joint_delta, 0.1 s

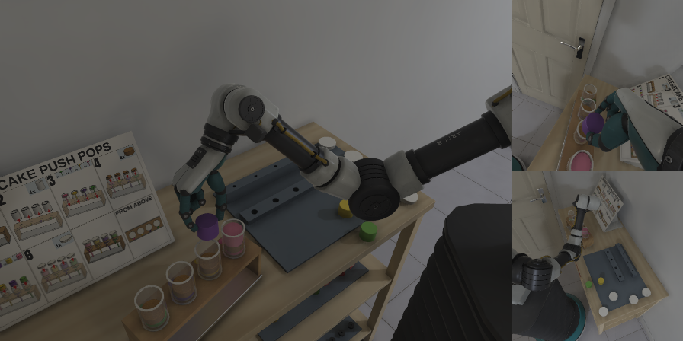R joints 45 0 87 34 -103 -13, 585 -118 254, -14 25 -96, 83 56 2, 24, tips 15 19 124, 15 72 125, 6 44 64, -10 42 57, -22 41 52. Torso joints 459. Base. Camera 484 382 803, 1 -76 -65, -100 -2 1

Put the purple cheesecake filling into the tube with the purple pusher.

R533437425399555499485t501508499i501492498m500500500r500500500l500500500 B500500500
